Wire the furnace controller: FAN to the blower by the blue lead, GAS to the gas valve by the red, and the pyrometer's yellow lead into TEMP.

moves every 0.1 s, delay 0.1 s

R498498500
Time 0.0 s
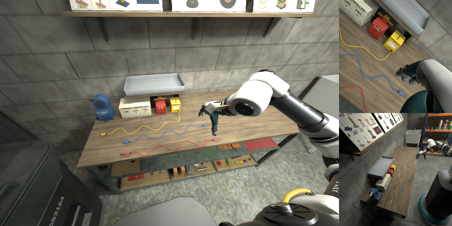C543 R540592333500600501475500597096t515488623i521606624m504606625r487607622l472604602e614569274

Rm500498500
Ri498500500m500481499r500489501l500498501
Ri496500500m500456485r500458494l502476507
Ri495500500m502446462r502437467l506446496
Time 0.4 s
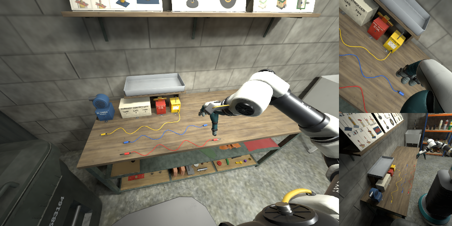C543 R540592333500600500475500597096t515488623i520606624m504593625r487599622l472602604e614568274

Rm502460457r503451448l507440468
Ri498500500m502484470l505463455
Rl501490466
Rm500499494l500500486
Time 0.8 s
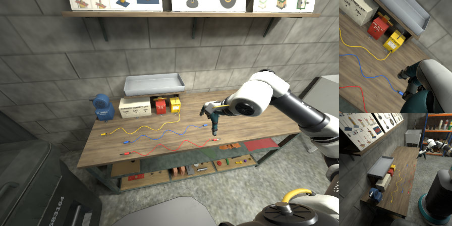C543 R540592333500600500475500597071t515488623i516605624m506544580r490540572l479537569e614568274

Rm500500496r500500498l500502495
R497499500m500500497r500501496l500501497
R495500499499500502500
R492501497497501504500r500500498
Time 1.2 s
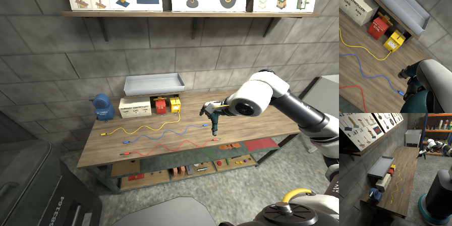C543 R540593333500600500475500597072t515488623i515606624m506544575r490540568l478539560e614569274

R488502494495503507500r500500499
R484504492493503510500
R480505490490504513500
R477506488488506515500
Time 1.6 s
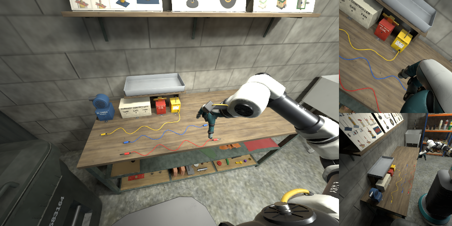C543 R535595330488599493478505598072t515488623i515606624m506544575r490540566l478539560e613571274

R474505485485507518500
R471504483483508521500
R470502482480510522500
R469499481476511524500
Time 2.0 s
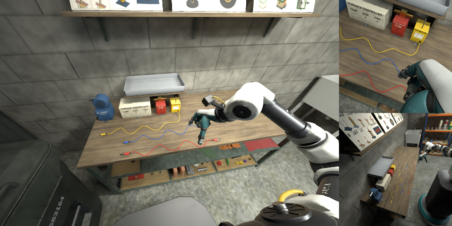C543 R524597323460588475485521597072t515488623i515606624m506544575r490540566l478539560e612577275

R469496481473512525500
R470493482469514526500
R471489483465515526500
R474486487462516526500
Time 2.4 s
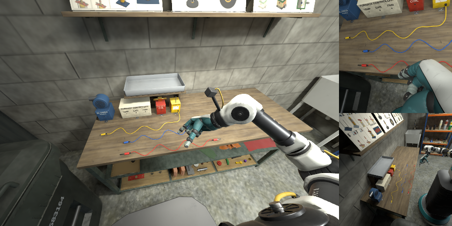C543 R511594315427552456489554583072t515488623i515606624m506544575r490540566l478539560e609586273

R477483491458517526500
R482482496455517526500
R486479502452517527500
R491472511449518531500
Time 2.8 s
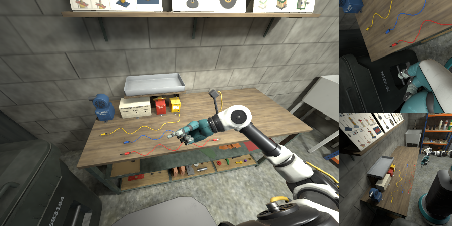C543 R502586312407493463477588542072t515488623i515606624m506544575r490540566l478539560e605598268

R496461524451518536500
R504454535456518539500
R513455543461518539500
R522464546462517537500
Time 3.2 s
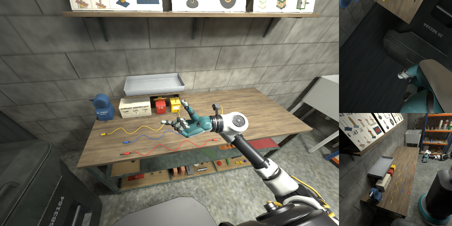C543 R503568325424436510436576495072t515488623i515606624m506544575r490540566l478539560e598610262

R529475548461516537500
R534488548460514537500
R535502547460512537500
R534515545459510537500
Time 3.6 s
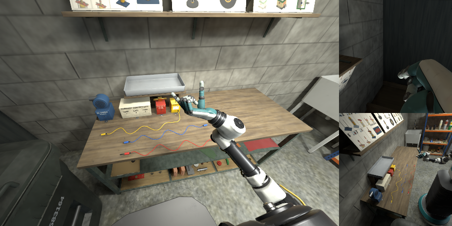C543 R518560346470429563405525482072t515488623i515606624m506544575r490540566l478539560e591618257

R532528540458508536500
R527538534459506535500
R520546528460504534500
R512553522461503532500
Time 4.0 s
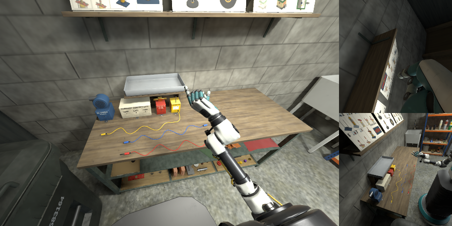C543 R532574363505471596406466494072t515488623i515606624m506544575r490540566l478539560e581626253

R504556515461502531500
R497556508463501529500
R491554501466500527500
R487550496468499525500
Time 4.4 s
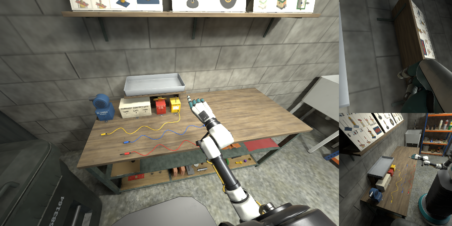C543 R534600369506528596430433524072t515488623i515606624m506544575r490540566l478539560e571631248

R484543493471498521500
R482536491474498518500
R481530490477498515500
R481524489481497513500
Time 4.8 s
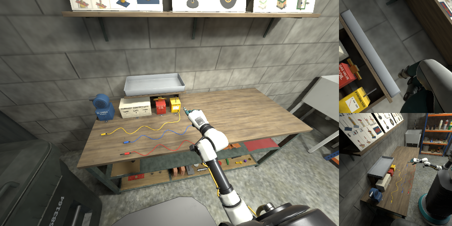C543 R527619366490562577450430551072t515488623i515606624m506544575r490540566l478539560e564634246

R482520489483497511500
R484517489485497509500
R486512490488497507500
R488509491490498506500
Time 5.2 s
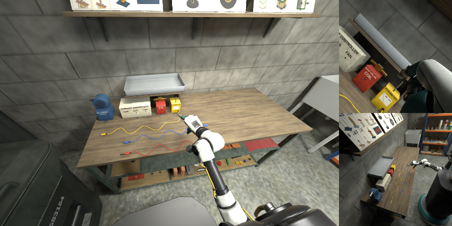C543 R520628361477576561458436564072t515488623i515606624m506544575r490540566l478539560e559636245

R491506493493499504500
R493503496495499503500
hold
R499499499
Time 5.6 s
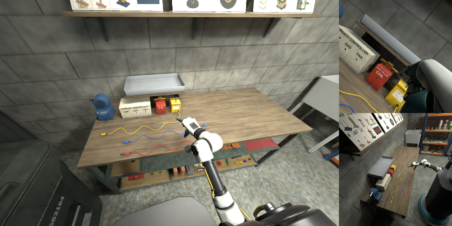C543 R517631358471580553461440570072t515488623i515606624m506544575r490540566l478539560e556636244

hold
hold
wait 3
R498498499
R498497499
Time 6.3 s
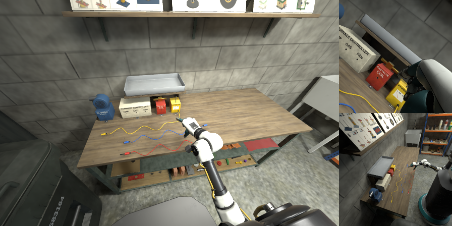C543 R517631358471580553461440570072t515488623i515606624m506544575r490540566l478539560e557636244

hold
hold
R499499500
hold
B501500504
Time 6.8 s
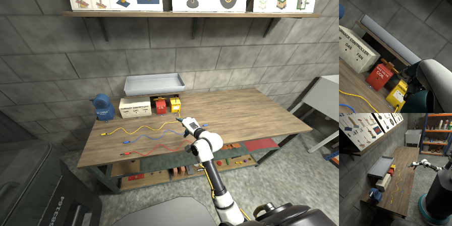C543 R516630358471580553461440570072t515488623i515606624m506544575r490540566l478539560e556636245

B505501515
B510503530
B514505545
B518506557
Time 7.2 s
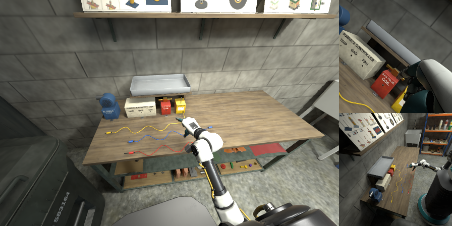C543 R516630359471580553461440569072t515488623i515606624m506544575r490540566l478539560e556637244

B521507565
B522508569
B521508568
B519507563
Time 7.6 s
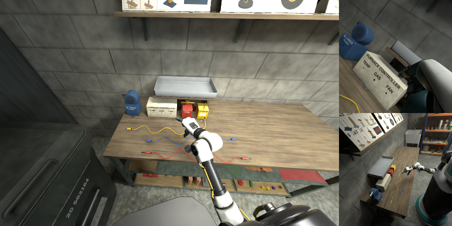C543 R516630358471580553461440570072t515488623i515606624m506544575r490540566l478539560e557636242

B516506554
B513505542
B509503527
B504501512
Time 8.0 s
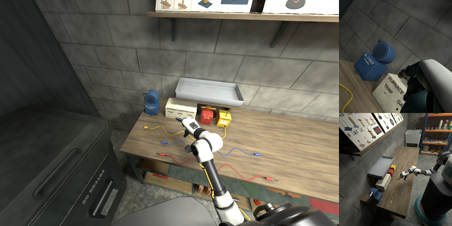C543 R517630358471580553461440570072t515488623i515606624m506544575r490540566l478539560e557636243

B503499510
B507499521
B512498537
B517498551
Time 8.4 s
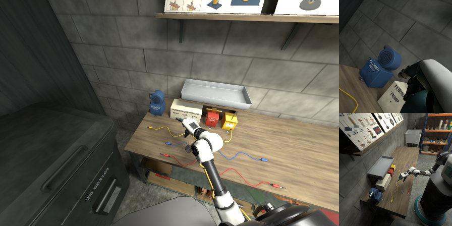C543 R516630359471580553461439569072t515488623i515606624m506544575r490540566l478539560e556636244

B520498561
B522499567
B522499568
B522498566
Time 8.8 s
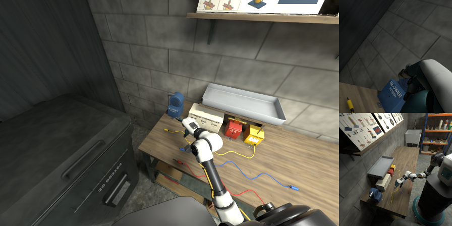C543 R516630358471580553461440570072t515488623i515606624m506544575r490540566l478539560e556636242

B519498560
B516498551
B512499536
B507499520
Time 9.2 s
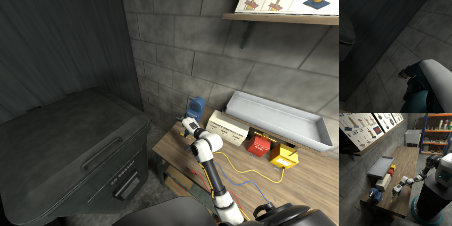C543 R516631358471580553461440570072t515488623i515606624m506544575r490540566l478539560e556636242

hold
hold
hold
hold
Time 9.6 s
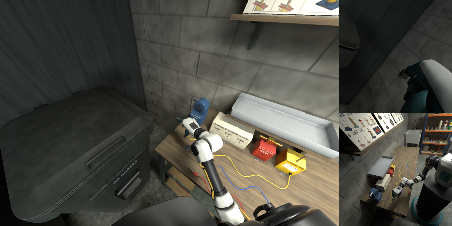C543 R517630358471580553461440570072t515488623i515606624m506544575r490540566l478539560e556636245

hold
hold
hold
hold
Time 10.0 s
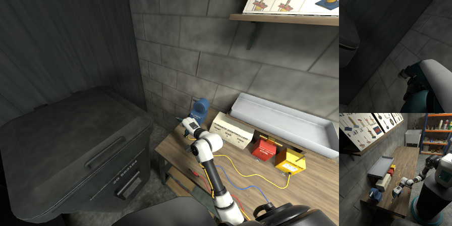C543 R516630358471580553461440570072t515488623i515606624m506544575r490540566l478539560e556636244

R505501492499502501500t500510502i500490502
R512504485497505503500t500512502i500489502
R516507480494508505500t500513501i500487500
R517507479492510507500t500509497i500489493
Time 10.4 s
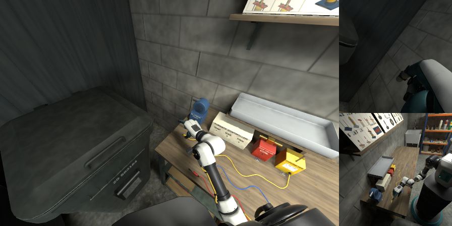C543 R520632354471581552466441573056t515498625i515595626m506544575r490540566l478539560e559636241

R517508479491512508500t500509492i500489488
R516508480491514508500t500510485i501489484
R516508481491514508500t501510485i501490489
R515508482490514508500t501511489i501490494
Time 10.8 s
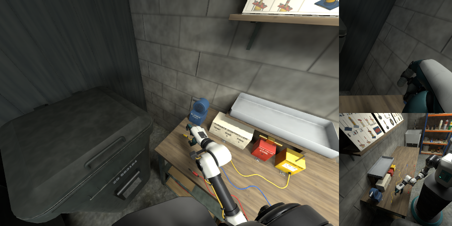C543 R527636346470583547487448584034t516512614i516578611m506544575r490540566l478539560e564634231

R515508483490513508500t501512495i501491498
R514509483490514509500t501508499i501495500
R514509483490514508500t500502500i500497500
R512509483490514508500
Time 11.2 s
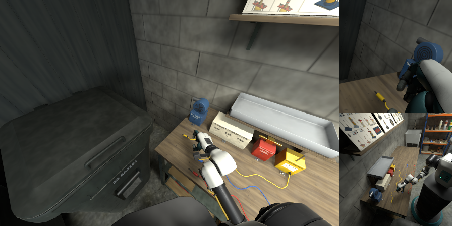C543 R534640339468585541510460591017t517524607i517569608m506544574r490540566l478539560e567631223

R512510484490513508500t500499500i500499500
R513511484490513509500
R514511484491513508500t500503499i501496499m500500499r500500499l501500499
R514512483490514508500t500503500i500499500m501500500r500499500l501500500
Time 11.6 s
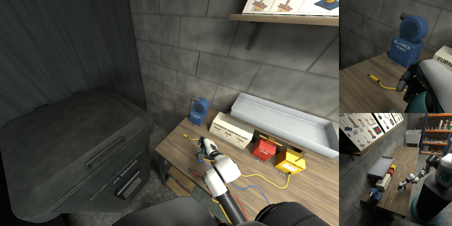C543 R540644332464586535531476592017t517523607i517568608m506544574r490540566l478539560e571628217

R515513482490514509500t500504499i500496499m500500499r500500499l500500499
R516515481490513508500t500501500i499502500m500500501r499500500l500499500
R517518481491512507500r499500500l500499500
R517520481493510506500r500500501l500500501
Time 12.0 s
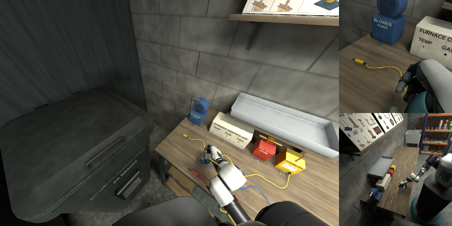C543 R547651324460586531550493586013t517527606i517566607m506543574r490540566l479539559e579622212

R514521484496506504500l500501500
R510519488
R504511493
hold
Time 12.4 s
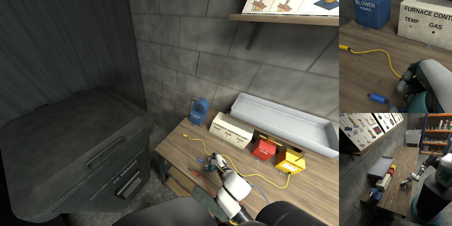C543 R552659317458586529557500582014t517526606i517568607m506544575r490540566l478539560e587614207

hold
R499499501
hold
hold
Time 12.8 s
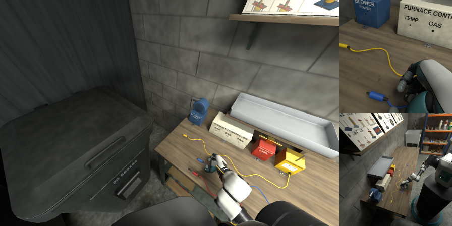C543 R552659317458586530557500582014t517526606i517568607m506544575r490540566l478539560e587613207

R494503508
R489507516
R486512520
R487515519500499500500
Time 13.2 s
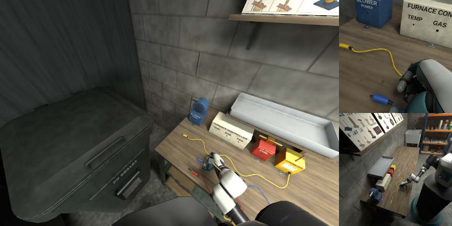C543 R550662321458586530557500582014t517526606i517568607m506544575r490540566l478539560e581618208

R491517514
R495516508
R498513503
R499509500
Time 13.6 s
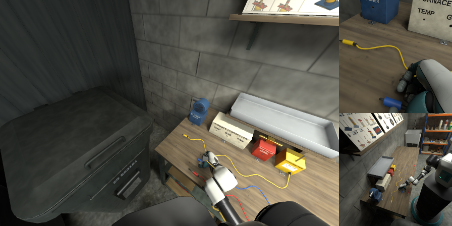C543 R547669326457586529556500583014t517526606i517568607m506544575r490540566l478539560e571626212

R499504500
R499501500
R499501500
Rt500504501i500496501
hold
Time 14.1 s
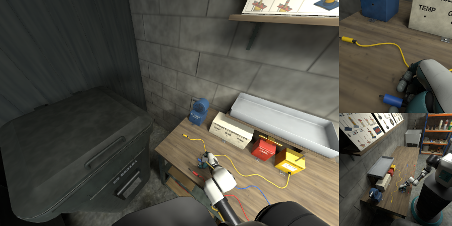C543 R547670326457585529556500583014t517527606i517568607m506544575r490540566l478539560e570626212

Ri500495500
Rt500503500i501495500
Ri501495500
Rt499498500i500495500
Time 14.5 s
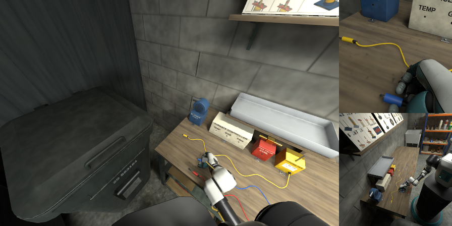C543 R547670326457585529556500583008t518530606i518563608m506544575r490540566l478539560e570626212

Rt499496500i500495500
Ri500495500
Ri500495500
Ri501495501
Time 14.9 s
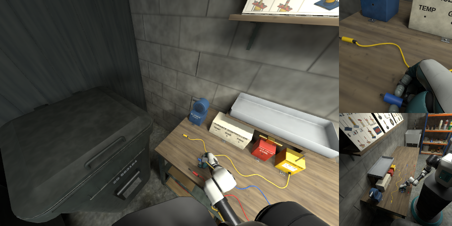C543 R547670326457585529556500583006t518529606i518557608m506544575r490540566l478539560e570626212

R499500500t500500501i500500499
R499494500t500504499i501498498m500500498r500500498l501500499
R499487501t500509497i501494495m500500497r500500497l501500497
R498476504i501493496m500500497r500500497
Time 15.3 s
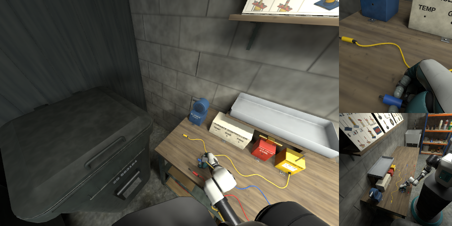C543 R547670326457586529556500583005t518529606i519555607m506544574r490540566l479539559e570626212

R497470508499501500500t500502499i501495498m500500497r500500497l501500497
R497468514498506502500t500500499i501495498m500500497r500500497
R497470519497512504500m500500497r500500497l500500498
R496477521496516505500m500500497r500500497l500500498
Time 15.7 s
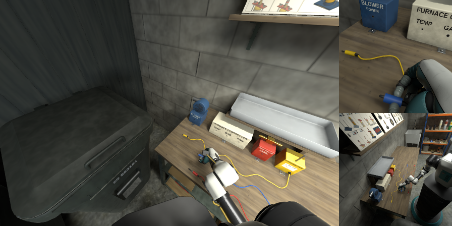C543 R547659329457585530559501581003t518532606i519556608m506544570r490540562l479539556e572627216

R496482523496518506500m500500497l500500498
R496486524496518506500m500500497r500501497l500501498
R497489524496518506500
R497492523497518506500i501496498m500500497l500501498
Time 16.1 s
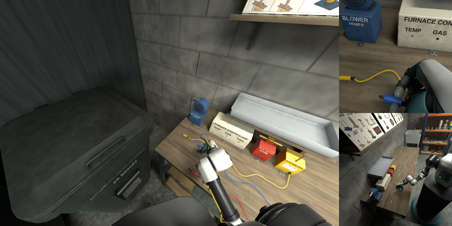C543 R546651338458583536576511564003t518531606i519555608m507544566r490540559l479540553e561634229

R496493523497519506500r500501499
R495494523497519506500m500501498l500501499
R495495522498518505500r499501499
R495496522498518505500
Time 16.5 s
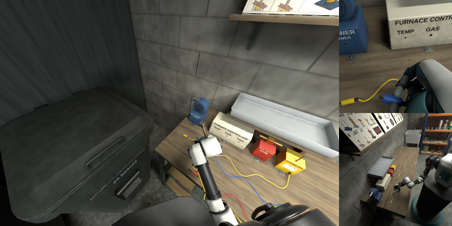C543 R546649348461581543589521541003t518531606i519555608m507544563r490541557l478541551e549638242

R496497521498519506500
R495498522498519506500r500502499
R494499521499519505500
R493500521499519505500
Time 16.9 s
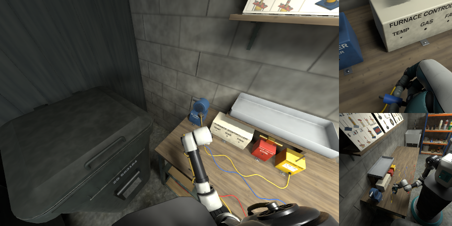C543 R545648357466580550594530515004t518531606i519555608m507545563r490542556l478542551e540637255

R493500520499519505500
R493501520499519505500
R493502520499519504500
R493503521500519504500
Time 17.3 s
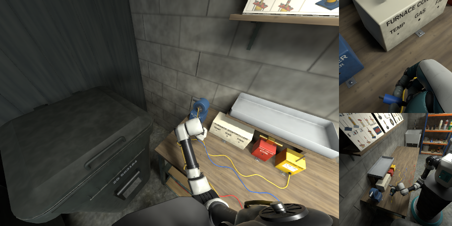C543 R543649366476578557592537489004t518531606i519555608m507545563r490543556l478542551e532634267

R494503521500520503500
R494505522500519503500
R495506523501519502500
R496509525501519502500
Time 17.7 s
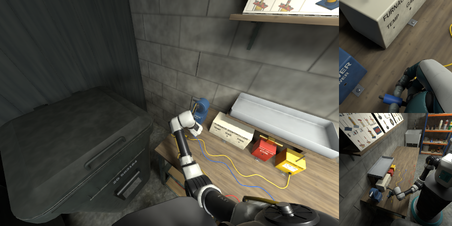C543 R541651375488578562584541464004t518531606i519555608m507545563r490543556l478542551e527628278

R498510526501518501500t500502499i500495497
R503511526501511501500
R508512525501505500500
R510511520t501504498i502494496
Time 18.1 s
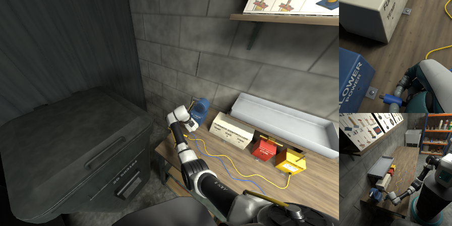C543 R541656386502577564572543446003t518531606i519555608m507545563r490543556l478542551e524620291

R509508514500500500500t501508496i502490495
R504504507t500509496i502489494
Rt500507496i501489494
Rt500504497i501491496
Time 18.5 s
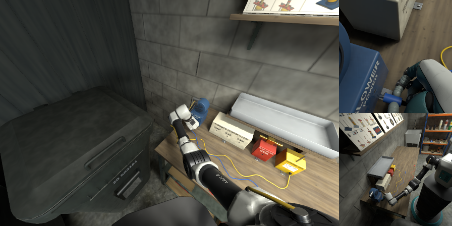C543 R544661393503577564572543445002t518533606i519556608m507545563r490543556l478542551e526615297

R500498498t500503498
hold
R501497499499501501500t500504498
R502495499497503503500
